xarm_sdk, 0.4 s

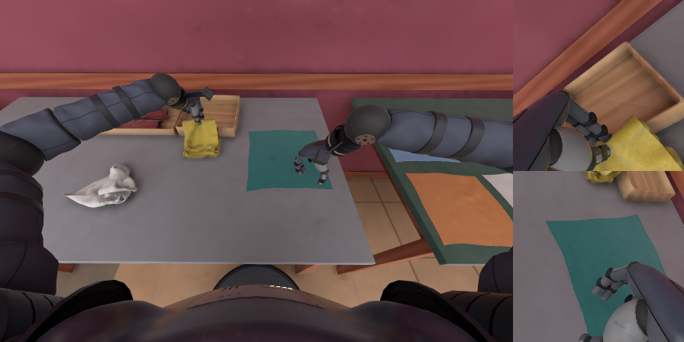R 411 -162 97, -20 -16 -97, 76 60 -26, 52, tips 15 13 124, 24 80 125, 6 80 125, -10 40 66, -22 39 59. L 664 219 106, 9 0 -100, -100 -2 -9, 0, tips 14 -37 124, 24 -48 125, 6 -50 126, -10 -43 56, -22 -42 51. Base. Head 0 54. Camera 123 0 522, 58 0 -81, 0 -100 0
right.set_servo_cartesian([410.7, -162.1, 96.9, -165.0, -0.1, 128.0])
right.set_gripper_position(459)
right.move_thumb(14.9, 13.2, 124.0)
right.move_index(24.0, 79.9, 125.5)
right.move_middle(6.5, 80.3, 125.3)
right.move_ring(-10.0, 40.2, 65.7)
right.move_little(-21.5, 39.0, 59.4)
left.set_servo_cartesian([663.7, 218.8, 105.5, -175.1, -0.3, -88.9])
left.set_gripper_position(0)
left.move_thumb(13.7, -36.6, 124.5)
left.move_index(23.8, -48.5, 125.0)
left.move_middle(5.7, -49.5, 125.6)
left.move_ring(-9.8, -43.0, 55.8)
left.move_little(-22.0, -41.6, 51.0)
base.move(0.0, 0.0, 0.0)
head.move(0.1, 54.3)

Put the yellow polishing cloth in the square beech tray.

right.set_servo_cartesian([410.8, -162.2, 96.8, -165.0, -0.2, 128.0])
right.move_thumb(14.9, 13.1, 124.0)
right.move_index(23.9, 80.0, 125.5)
right.move_ring(-10.1, 40.2, 65.5)
right.move_little(-21.0, 39.0, 59.1)
left.set_servo_cartesian([714.8, 222.9, 107.4, -171.1, -0.3, -89.9])
left.move_thumb(16.0, -51.9, 119.3)
left.move_index(21.8, -43.8, 123.1)
left.move_middle(5.4, -42.7, 122.1)
left.move_ring(-9.9, -43.2, 55.6)
left.move_little(-21.3, -40.8, 51.8)
base.move(0.2, 0.0, 0.0)
